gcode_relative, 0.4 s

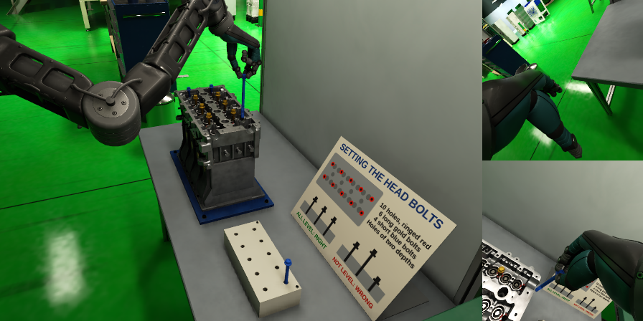R 454 -676 463, 1 -2 -100, 64 -77 2, 4, tips 15 38 124, 23 56 125, 6 59 125, -10 43 56. L 576 -4 163, 0 0 -100, -100 0 0, 96, tips 15 12 123, 21 -106 124, 4 -106 125, -13 -107 122. Camera -445 -968 782, 80 26 -54, 31 -95 0

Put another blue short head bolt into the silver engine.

T1 G91 G1 X22.7 Y11.9 Z-25.8 A0.0 B0.0 C0.0 S0.0
